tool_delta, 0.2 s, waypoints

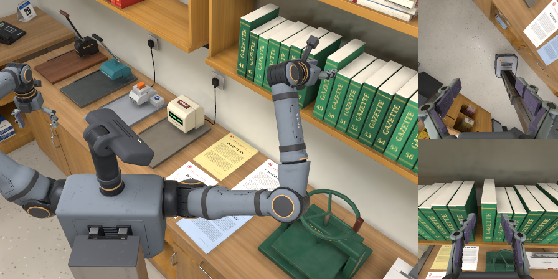R 342 652 975, 66 34 67, 71 0 -70, 55. L -597 953 1036, 0 100 0, 100 0 0, 106. Camera 1526, 1 70 72, 100 -1 0

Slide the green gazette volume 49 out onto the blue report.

R507500521500500500500 L500500500
